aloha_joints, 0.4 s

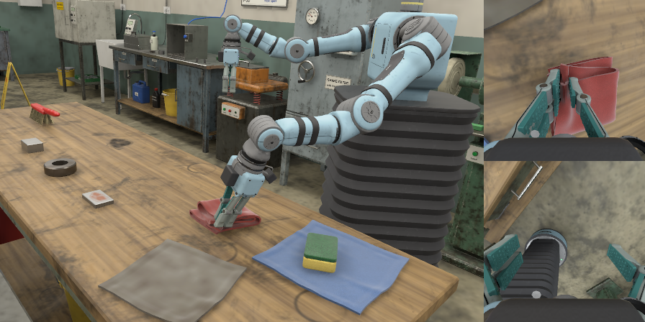R joints 70 0 45 0 -115 0, 553 -212 208, 0 0 -100, 0 -100 0, 120. L joints 41 34 44 40 -73 8, 516 457 32, 36 -11 -93, 50 -82 29, 13. Torso joints 420. Camera 462 1321 484, 2 -94 -34, -100 -4 5
[0.712, 0.590, 0.763, 0.692, -1.280, 0.133, 0.11, 1.216, 0.000, 0.792, 0.000, -2.009, 0.000, 1.00, 0.420]

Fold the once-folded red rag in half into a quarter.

[0.704, 0.607, 0.739, 0.771, -1.254, 0.092, 0.13, 1.217, 0.000, 0.790, 0.000, -2.008, 0.000, 1.00, 0.420]
